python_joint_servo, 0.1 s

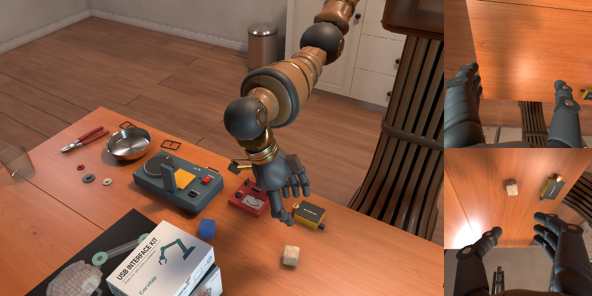R joints 52 -1 43 -159 105 -10, 675 -141 195, -18 36 -92, -96 -27 8, 56, tips 0 -38 145, 23 35 147, 0 35 147, -23 35 147. L joints 48 0 55 0 -103 90, 699 237 203, 0 0 -100, 0 -100 0, 126, tips 0 76 145, 23 -74 147, 0 -74 147, -23 -74 147. Torso joints 841. Camera 1162 67 783, -61 -47 -64, -57 82 -6
right.servo_j([0.910, -0.021, 0.754, -2.776, 1.829, -0.181])
right.gripper.move(0.056)
right.move_thumb(0.000, -0.038, 0.145)
right.move_index(0.023, 0.035, 0.147)
right.move_middle(0.000, 0.035, 0.147)
right.move_ring(-0.023, 0.035, 0.147)
left.servo_j([0.845, 0.001, 0.954, 0.000, -1.799, 1.571])
left.gripper.move(0.126)
left.move_thumb(0.000, 0.076, 0.145)
left.move_index(0.023, -0.074, 0.147)
left.move_middle(0.000, -0.074, 0.147)
left.move_ring(-0.023, -0.074, 0.147)
torso.move(0.841)

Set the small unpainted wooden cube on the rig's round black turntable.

right.servo_j([0.907, -0.020, 0.758, -2.774, 1.827, -0.180])
right.move_index(0.023, 0.036, 0.147)
right.move_middle(0.000, 0.036, 0.147)
right.move_ring(-0.023, 0.036, 0.147)
left.servo_j([0.843, 0.000, 0.955, 0.000, -1.798, 1.571])
